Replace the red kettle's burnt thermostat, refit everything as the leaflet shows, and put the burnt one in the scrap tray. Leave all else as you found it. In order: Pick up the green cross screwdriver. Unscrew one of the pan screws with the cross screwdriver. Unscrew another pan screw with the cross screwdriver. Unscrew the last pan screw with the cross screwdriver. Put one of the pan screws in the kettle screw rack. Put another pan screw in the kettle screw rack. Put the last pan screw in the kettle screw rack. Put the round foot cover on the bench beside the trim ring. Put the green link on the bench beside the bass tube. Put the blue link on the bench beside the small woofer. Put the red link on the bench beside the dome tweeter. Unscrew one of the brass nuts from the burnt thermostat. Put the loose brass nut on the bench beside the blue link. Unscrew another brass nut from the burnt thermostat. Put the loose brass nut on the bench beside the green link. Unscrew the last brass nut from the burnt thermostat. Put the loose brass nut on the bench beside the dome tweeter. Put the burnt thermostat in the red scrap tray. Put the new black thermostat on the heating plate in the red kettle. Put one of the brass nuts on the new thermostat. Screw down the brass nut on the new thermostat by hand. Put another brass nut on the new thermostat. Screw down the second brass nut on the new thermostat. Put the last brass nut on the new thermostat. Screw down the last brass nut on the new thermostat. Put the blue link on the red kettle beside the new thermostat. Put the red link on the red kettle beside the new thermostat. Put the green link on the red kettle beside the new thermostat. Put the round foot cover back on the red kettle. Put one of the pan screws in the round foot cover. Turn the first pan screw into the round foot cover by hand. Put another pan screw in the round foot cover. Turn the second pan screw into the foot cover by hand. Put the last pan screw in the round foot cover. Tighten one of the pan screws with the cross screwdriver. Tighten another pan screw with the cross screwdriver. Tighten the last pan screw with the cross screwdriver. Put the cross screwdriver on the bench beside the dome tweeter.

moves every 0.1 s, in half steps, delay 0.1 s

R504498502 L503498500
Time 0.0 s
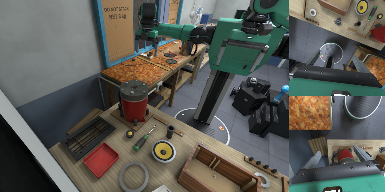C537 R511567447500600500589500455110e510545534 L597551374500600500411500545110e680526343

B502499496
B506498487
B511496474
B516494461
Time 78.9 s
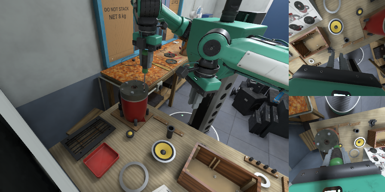C537 R509558385500600500590500456029e501503478 L553576342500600500474500597016e635537300

R497506502502396499500e488532492
R498506504500396500500
R498506504500396500500e489528496
R497506502500394500500
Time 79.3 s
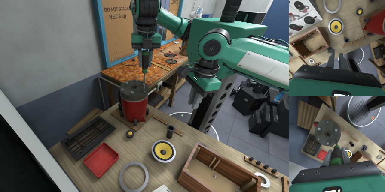C537 R508558385500600500595500531029e498509478 L553576342500600500474500597016e635536300

R496508501502394499500e493528491
R496508501500396500500e494526492
R498506501501394502500e494526492
R497506500501394502500
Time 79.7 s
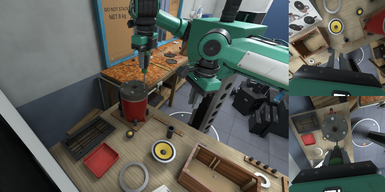C537 R507558384500600500545500589029e497513476 L553576342500600500474500597016e635537300

R499506498500394500500e495524491
R500506500500396500500
R503506500500396500500e497520493
R503506500500396500500
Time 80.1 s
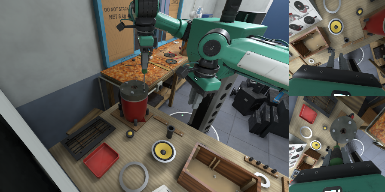C537 R507558383500600500469500595029e496517475 L553576342500600500474500597016e635536300

R501504502500402500500
R501500502500438500500
R501494502
R501492504e503492498
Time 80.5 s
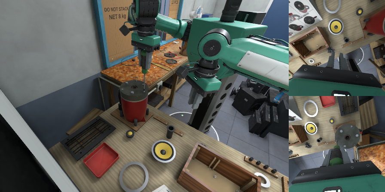C537 R508558383500600500423500564029e496520474 L553576341500600500474500597016e635536300

R501490504498506501500
R501492507498542501500
R501496507500582500500e502490503
R499498506500600500500
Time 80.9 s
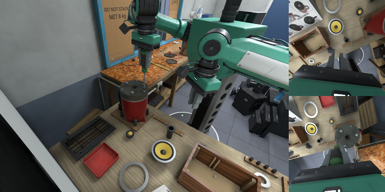C537 R508557383500600500439500579029e496517475 L553575342500600500474500597016e635536300

R499498506500602500500e504484502
R501498507500602500500
R502496506500602500500e505484503
R502498506500604500500
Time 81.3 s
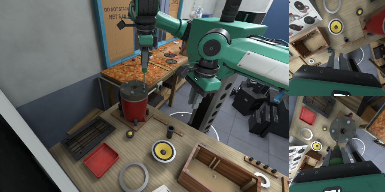C537 R507557384500600500512500599029e497513476 L553576342500600500474500597016e635537300

R502498506500604500500e507482502
R502496506500602500500
R503496507500602500500e507480502
R503496507500604500500e507478502
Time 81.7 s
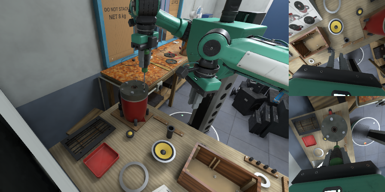C537 R508557385500600500578500562029e499509477 L553576341500600500474500597016e635537300

R504498505500604500500e508478501
R505498503500602500500
R505498503500602500500
R504498502500604500500e514476499
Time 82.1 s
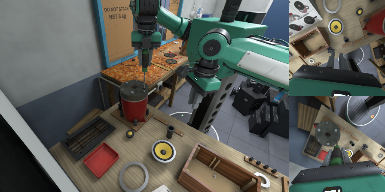C537 R508557385500600500599500489029e500504478 L553576342500600500474500597016e635536300

R504498502498604501500
R504496502498604501500
R504498502500602500500e516474495
R503498500500602500500
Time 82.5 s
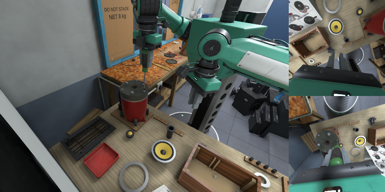C537 R509557385500600500561500421029e504498478 L553575342500600500474500597016e635537300

R502498499500602500500
R503498500500604500500e519476492
R503500500498604501500
R503498500498602501500e524472491
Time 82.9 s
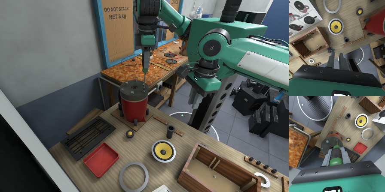C537 R509557384500600501487501401029e508492477 L553576341500600500474500597016e635537300

R500498500500594500500
R500500500500560500500
R501504502
R500506503
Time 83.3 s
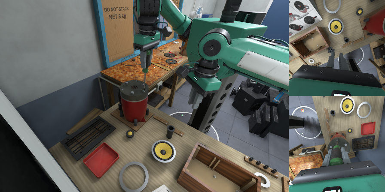C537 R509558383500600501437500422029e511488476 L553576341500600500474500597016e635537300

R502508503
R502506503
R502506503500500500500
hold
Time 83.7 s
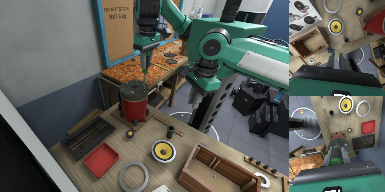C537 R509558383499600500437500423029e511488476 L553575342500600500474500597016e635537300

hold
R501506504500454500500e489516499
R502506506500410500500
R499506508500394497500e473536504
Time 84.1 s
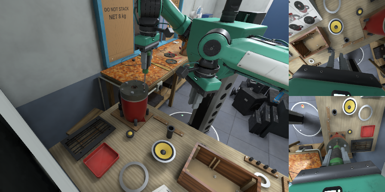C537 R510558383499600500465500406029e509491476 L553576342500600500474500597016e635537300

R496506508500392497500
R498506507500392500500
R501506507500392500500e477536500
R498506507500392500500
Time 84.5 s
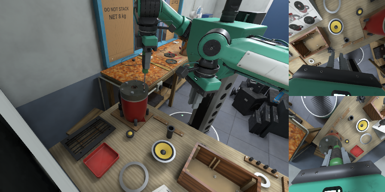C537 R509558384500600500543500410029e504497478 L553575342500600500474500597016e635537300

R498506507500392500500e482534499
R497506505502392499500
R497506505502392499500e485532497
R497506505500392500500
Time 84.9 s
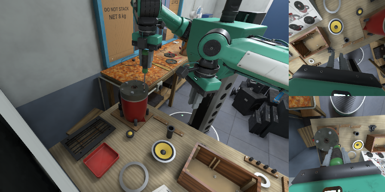C537 R509558385500600500595500469029e501503478 L553575342500600500474500597016e635537300

R498506504500392500500
R497506502500394500500e490530490
R496506501502394499500
R496506501502392499500e491530492
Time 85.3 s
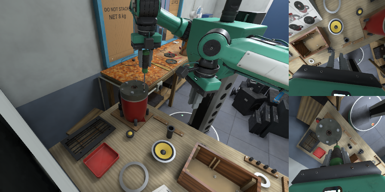C537 R508558385500600500589500546029e498509477 L553576342500600500474500597016e635537300

R497508502500392500500
R498506501500392500500e492526493
R498506501500392500500
R500506500500392500500e495524491
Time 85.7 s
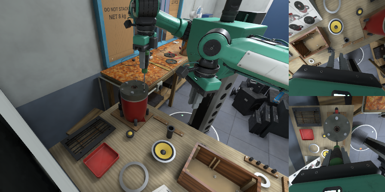C537 R507558384500600500527500596029e497514476 L553575342500600500474500597016e635536300

R500506500500392500500
R501506502500392500500e495524491
R503506500500392500500
R503506500500392500500e497522490
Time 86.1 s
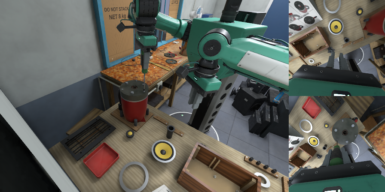C537 R508558383500600500449500586029e496518475 L553575342500600500474500597016e635536300

R504506502500392500500
R504506502500392500500e497522493
R504506502502400499500
R502506503502438499500
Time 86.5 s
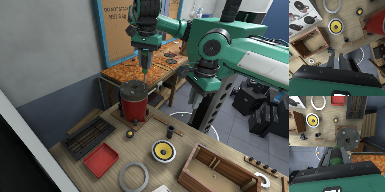C537 R508558383499600500403500526029e496521474 L553576342500600500474500597016e635536300

R501506504500476500500
hold
R500506503
R500504503502500499500
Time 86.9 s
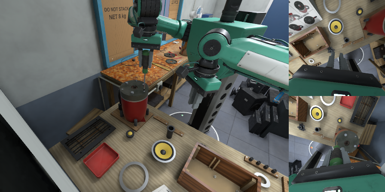C537 R508558383499600500401500516029e496521474 L553575342500600500474500597016e635536300

R501498502
R501490502
R500480503e505488496
R498476504498506501500e504484499
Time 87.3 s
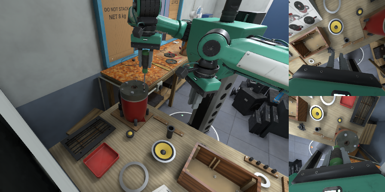C537 R508556383500600500401500516029e496520473 L553576341500600500474500597016e635536300

R492480506498540501500e504484502
R487486506500578500500e504488502
R482492507500594500500e502488503
R481498508500596500500e501490507
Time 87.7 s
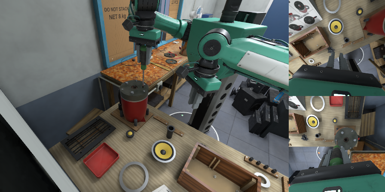C537 R505553383500600500420500560029e497517474 L553575341500600500474500597016e635537300

R480498511500596500500e500490510
R482498512500596500500e500490510
R482496512498596501500e499490508
R482498509500598500500e501490507
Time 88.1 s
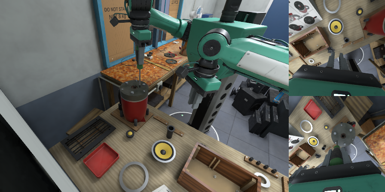C537 R501553385500600500481500598029e497514477 L553575342500600500474500597016e635536300

R482498509500598500500e502490506
R483498508500596500500e504490505
R485496510500596500500e504488505
R485496510500596500500e502488503
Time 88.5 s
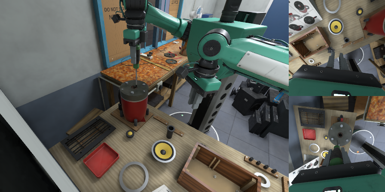C537 R497553386500600500552500585029e497511479 L553576341500600500474500597016e635537300

R483498511500596500500e502488503
R484500512500598500500e504486505
R485498510500598500500
R486496508500596500500
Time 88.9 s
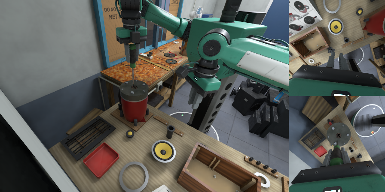C537 R493554388500600500596500528029e498508481 L553576342500600500474500597016e635537300

R486496508501596502500e506488501
R486496508500596503500e507484499
R487498506498596501500e507484499
R487498506499596498500e507486499
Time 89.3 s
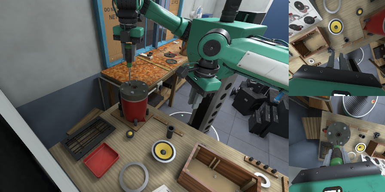C537 R490553389500600500590501457029e499504482 L553576342500600500474500597016e635537300

R484496505500596500500e507488497
R484496505500596500500e508488494
R485496504498596501500e509488495
R485498504498596501500e508488494
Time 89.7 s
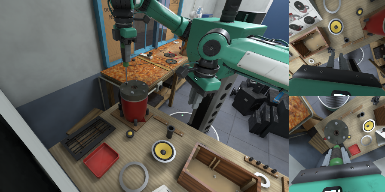C537 R486553389500600500537500407029e501501482 L553576341500600500474500597016e635537300

R485500504500596500500e508490491
R487502503500596500500e510490490
R491504502498596501500e510488487
R493502501498598501500e511488488
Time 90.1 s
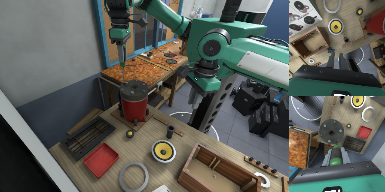C537 R483554389500600500466500406029e503497481 L553576342500600500474500597016e635537300

R498502501500598500500
R498504501500588500500e510490487
R498502501498554501500
R502498503498518501500
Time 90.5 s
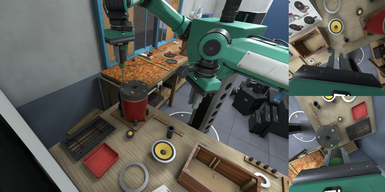C537 R483555388500600500418500442029e505494479 L553575341500600500474500597016e635536300

hold
R501496504500500500500
hold
R501498502
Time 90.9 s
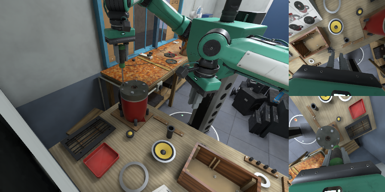C537 R483555389500600500417500444029e505494480 L553576342500600500474500597016e635536300

hold
hold
hold
R497502500
R495508494
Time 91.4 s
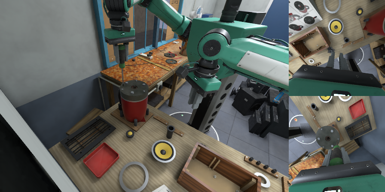C537 R482555388500600500418500443029e505494479 L553576342500600500474500597016e635536300

R494508492
R495504494
R499502498
R502502503
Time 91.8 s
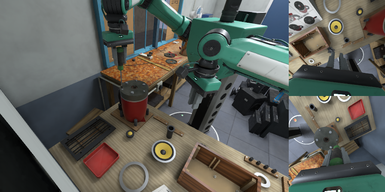C537 R481557386500600500418500443029e505496477 L553576341500600500474500597016e635536300

R502502506
R501504504
R500506503
R502506503
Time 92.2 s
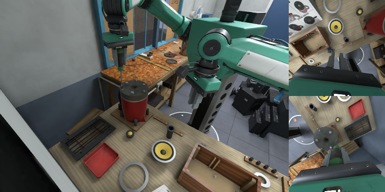C537 R481558386500600500418500443029e505497477 L553576342500600500474500597016e635536300

R501506502
R501508502
hold
hold
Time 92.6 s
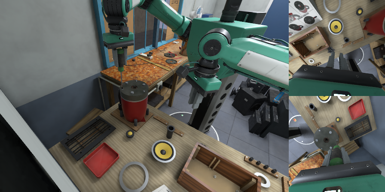C537 R481558386500600500418500443029e505497477 L553575342500600500474500597016e635536300

R501508504500458500500e493514498
R502508506500414500500e487522503
R503506507499398498500e484526505
R501508507499396498500e483526504
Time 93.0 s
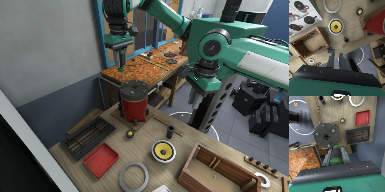C537 R482559387500600500455500411029e503499478 L553576342500600500474500597016e635537300

R502506506500394500500e484526502
R502506506500396500500
R502506506502398499500e487528500
R499506506500394497500
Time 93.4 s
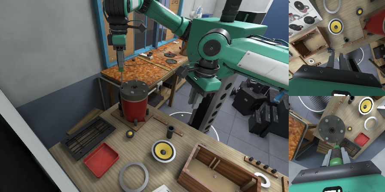C537 R482559387499600500531501405029e500504479 L553576342500600500474500597016e635537300

R499506506500394497500e488528502
R501506507499396498500
R501506507500396500500e490522500
R499506506502396499500
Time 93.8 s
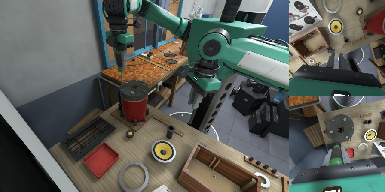C537 R482559388499600500590501456029e498508480 L553575342500600500474500597016e635537300

R498506504502396499500e492524493
R498506504500396497500
R498506504500396497500e494522492
R498506501502396499500
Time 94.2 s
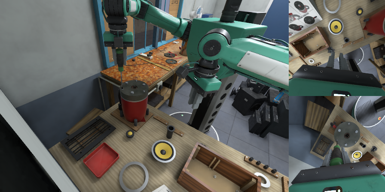C537 R481559388499600500595501532029e496511480 L553576342500600500474500597016e635537300

R498506501502396499500e495520491
R498506501502394499500
R498506501500396497500
R500506500500396497500e498518491
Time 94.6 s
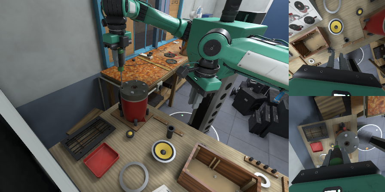C537 R480559388499600500545500589029e495515479 L553576342500600500474500597016e635536300

R501504502500394500500
R503504500500396500500
R501504502502396499500e498516491
R501506502502404499500
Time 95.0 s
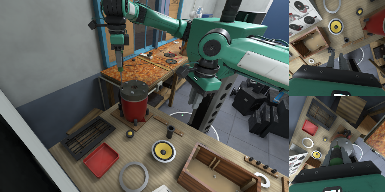C537 R480559387500600500468500595029e495517478 L553575341500600500474500597016e635536300

R502506503500440500500
R501506504500478500500
hold
hold
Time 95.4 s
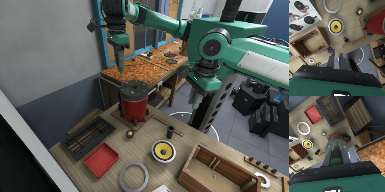C537 R480558387500600499444500583029e495518478 L553575342500600500474500597016e635536300

R501500504
R502494503
R502492503
R502490506500506500500
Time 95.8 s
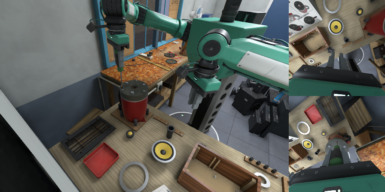C537 R480558387500600500444500583029e495518478 L553576341500600500474500597016e635536300

R502492506500542500500e505492496
R502496506500582500500e506486498
R501498507500600500500
R501498507500602500500
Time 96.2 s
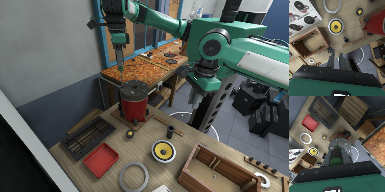C537 R480557387500600500492500600029e495516479 L553575341500600500474500597016e635537300

R501498507500602500500e503490498
R502498506500604500500
R504496505500604500500e506488498
R502498506500602500500
